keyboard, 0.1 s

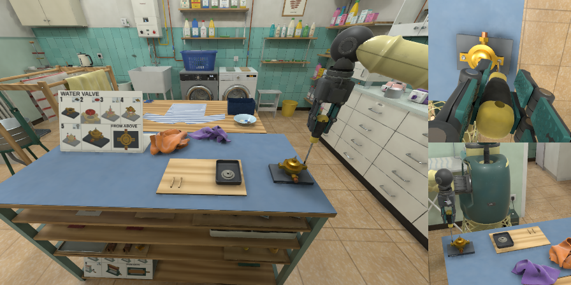R 356 246 487, -1 100 -1, 96 1 -27, 31. Camera 476, 0 55 84, 100 0 0

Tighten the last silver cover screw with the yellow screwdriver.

> d1 f2 e6 x31
